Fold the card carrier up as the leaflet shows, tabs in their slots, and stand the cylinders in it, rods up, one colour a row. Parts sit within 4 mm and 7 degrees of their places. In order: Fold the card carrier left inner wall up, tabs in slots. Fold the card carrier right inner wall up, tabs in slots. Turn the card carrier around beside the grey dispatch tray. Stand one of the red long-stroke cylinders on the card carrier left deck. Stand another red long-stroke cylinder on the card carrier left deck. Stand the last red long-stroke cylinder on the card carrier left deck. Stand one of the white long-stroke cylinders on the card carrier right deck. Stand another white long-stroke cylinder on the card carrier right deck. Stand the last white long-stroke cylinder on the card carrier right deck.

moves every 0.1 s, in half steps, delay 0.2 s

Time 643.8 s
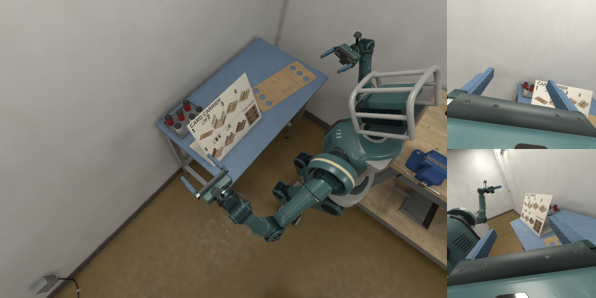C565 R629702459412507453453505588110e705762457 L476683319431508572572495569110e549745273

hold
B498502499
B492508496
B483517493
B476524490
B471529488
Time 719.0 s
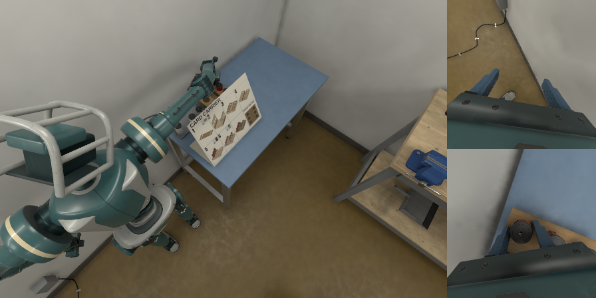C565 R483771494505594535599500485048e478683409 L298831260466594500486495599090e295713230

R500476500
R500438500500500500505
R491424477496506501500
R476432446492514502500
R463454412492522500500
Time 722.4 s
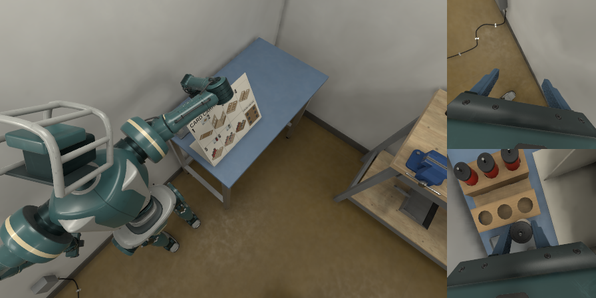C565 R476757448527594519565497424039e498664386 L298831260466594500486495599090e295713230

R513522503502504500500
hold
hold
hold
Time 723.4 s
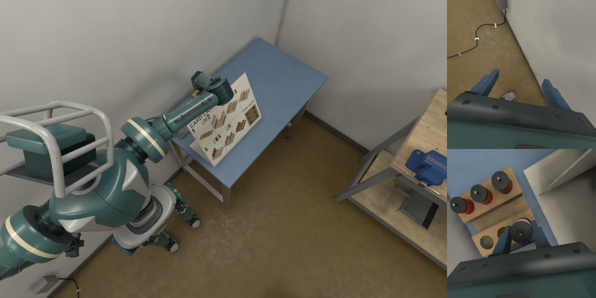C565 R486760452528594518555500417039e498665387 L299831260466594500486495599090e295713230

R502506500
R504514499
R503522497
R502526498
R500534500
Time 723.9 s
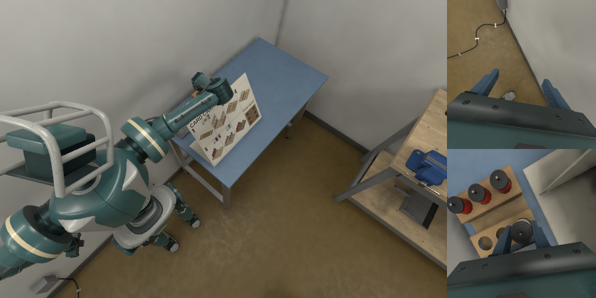C565 R486762452528594518555500417039e497665388 L299831260466594500486495599090e295713230

R500538500
R500532500
R500518500
R500508500
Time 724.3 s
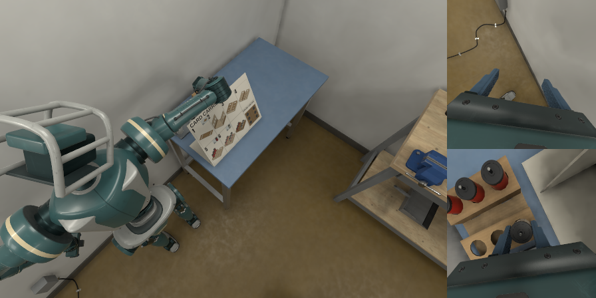C565 R486770452528594518555500417039e495668391 L298831260466594500486495599090e295713230

hold
hold
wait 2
R500500500500500500510
R500500500500500500509
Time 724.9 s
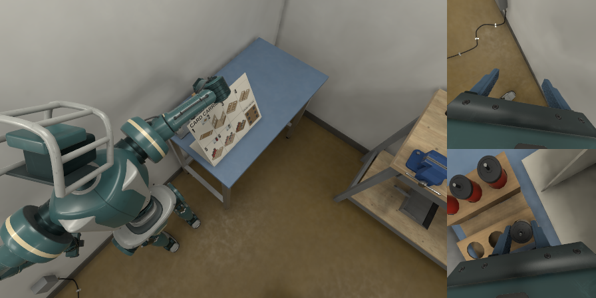C565 R486771452528594518555500417039e495668392 L298831260466594500486495599090e295713230

hold
hold
R500480500
R500442500
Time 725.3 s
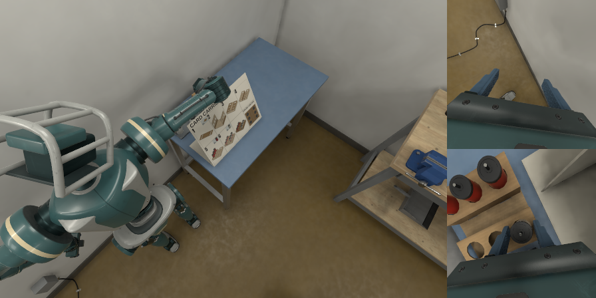C565 R486771452528594518555500417048e495668392 L298831260466594500486495599090e295713230

R485424495500498500505e521482465
R458434485500492498500
R431462466500486498500
R414490441500484500500
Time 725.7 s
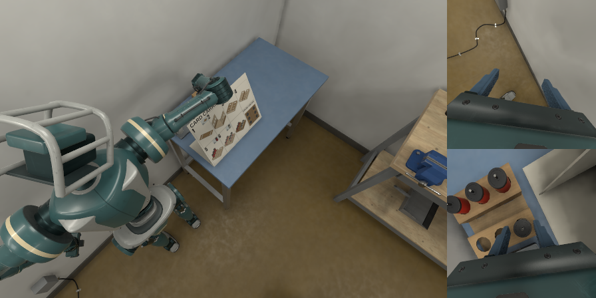C565 R484759451528594519556500417053e498664386 L298831259466594500486495599090e295713230

R409506421498486500500
R413510408498488502500
R427514417498490502500
R454518440498492502500e497512507
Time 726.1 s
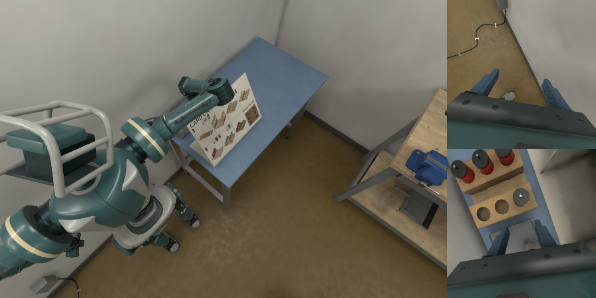C565 R466757438526594521565499424053e498663385 L299831260466594500486495599090e295713230

R476516466
R491508486
hold
hold
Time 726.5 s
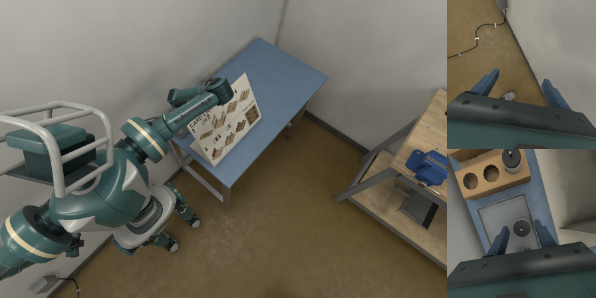C565 R456760427524594522569500427053e498664386 L299831260466594500486495599090e295713230

hold
hold
R499524504
R495548507
R495552505
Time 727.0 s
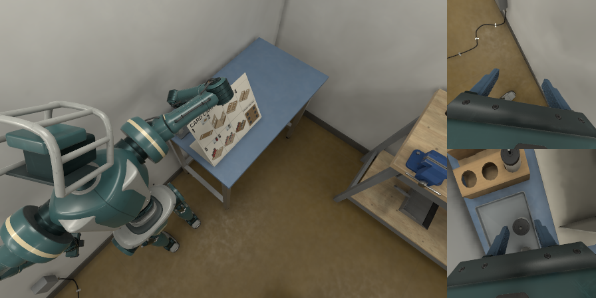C565 R456760427524595522569500427053e497665388 L298831260466594500486495599090e295713230

R498542500500500500481
R502524498
hold
R500500500
